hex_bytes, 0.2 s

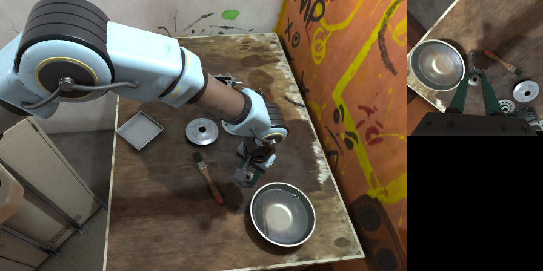R 136 681 319, 1 100 0, -78 0 63, 28. Camera 822, 2 83 55, 100 -3 0

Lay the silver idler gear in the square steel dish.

82AA768038008007FFC62
